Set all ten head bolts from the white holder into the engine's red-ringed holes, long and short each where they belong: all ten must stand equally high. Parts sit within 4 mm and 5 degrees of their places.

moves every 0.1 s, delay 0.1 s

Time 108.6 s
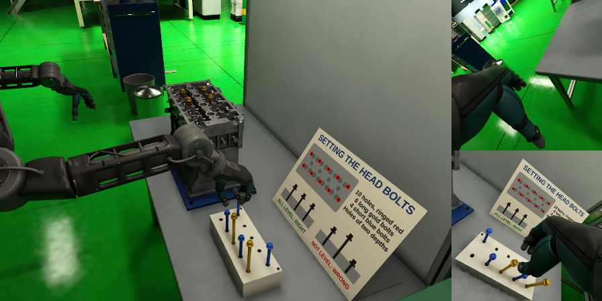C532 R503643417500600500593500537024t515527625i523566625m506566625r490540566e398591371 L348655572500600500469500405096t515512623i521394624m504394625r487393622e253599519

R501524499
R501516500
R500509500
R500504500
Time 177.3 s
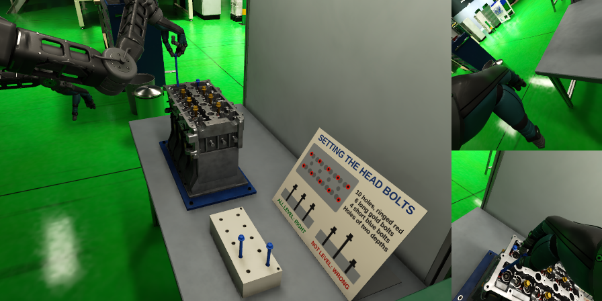C532 R449590566503600501593497537004t515538624i524556625m506558625r490543555e422576471 L348655572500600500469500405096t515512623i521394624m504394625r487393622e253599519

R500507500
R500505500499500500500
hold
hold
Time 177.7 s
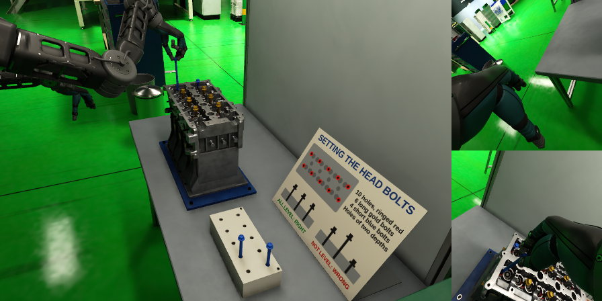C532 R449594565503600500593497537004t515538624i524556625m506558625r490543555e422577470 L348655572500600500469500405096t515512623i521394624m504394625r487393622e253599519

hold
R500501501
R499503501
R499506501
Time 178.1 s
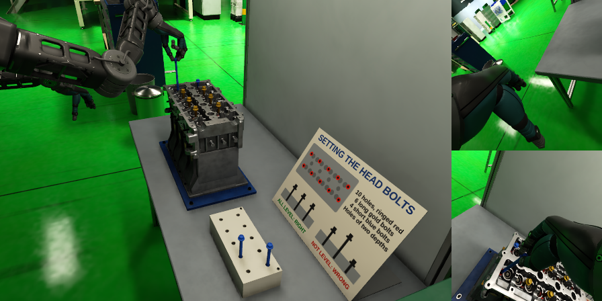C532 R449594566503600499593497537004t515538624i524556625m506558625r490543555e422577470 L348655572500600500469500405096t515512623i521394624m504394625r487393622e253599519

R500508500
R500510500
R500509500
R500507500
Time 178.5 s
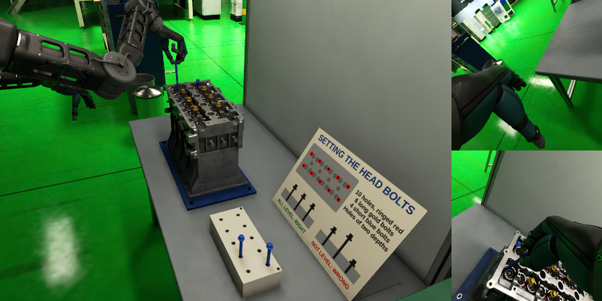C532 R449598566503600499593497537004t515538624i524556625m506558625r490543555e421578470 L348655572500600500469500405096t515512623i521394624m504394625r487393622e253599519

R500506500501500500500
R500506499
R501505499e503500495
R501503499
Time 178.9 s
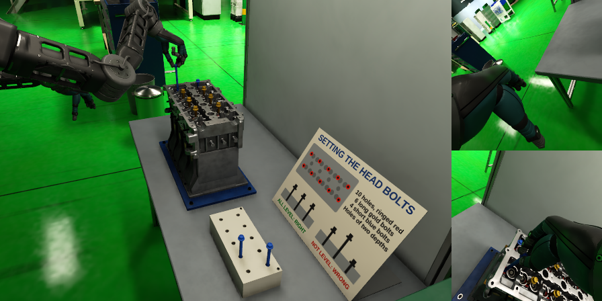C532 R449601566503600500593497537004t515538624i524556625m506558625r490543555e421580469 L348655572500600500469500405096t515512623i521394624m504394625r487393622e253599519

hold
R500500500
hold
R500500500
R500504500
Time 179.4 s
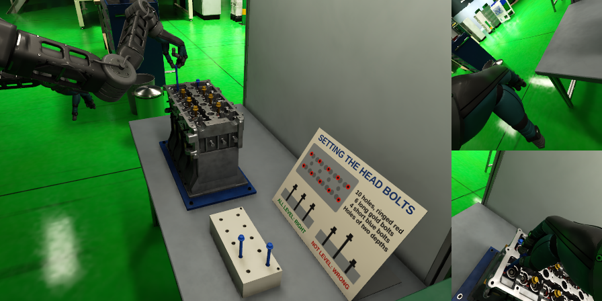C532 R449601565503600500593497537004t515538624i524556625m506558625r490543555e422579468 L348655572500600500469500405096t515512623i521394624m504394625r487393622e253599519

R500509500
R501514500
R501515500
R500517500
